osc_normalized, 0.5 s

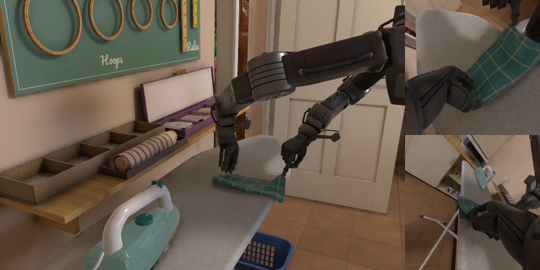R 359 39 919, 16 12 -98, 36 92 17, 0, tips 28 66 79, 24 89 104, 4 34 54, -8 31 49, -19 31 46. L 528 158 931, -2 49 -87, -5 87 49, 25, tips 12 -20 104, 18 -59 105, 3 -58 105, -11 -59 102, -23 -60 92. Base. Camera 89 1080 1366, 47 -83 -30, -87 -50 0

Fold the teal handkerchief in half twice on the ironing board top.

[0.028, 0.025, -0.109, -0.018, 0.005, 0.031, 1.00, 0.000, 0.000, 0.000, 0.000, 0.000, 0.000, 0.000, 0.000, 0.000, 0.000, 0.000, 0.000, 0.000, 0.000, 0.000, -0.001, -0.005, -0.119, 0.004, 0.006, -0.014, 0.36, 0.000, 0.000, 0.000, 0.000, 0.000, 0.000, 0.000, 0.000, 0.000, 0.000, 0.000, 0.000, 0.000, 0.000, 0.000, 0.000, 0.000, 0.000]
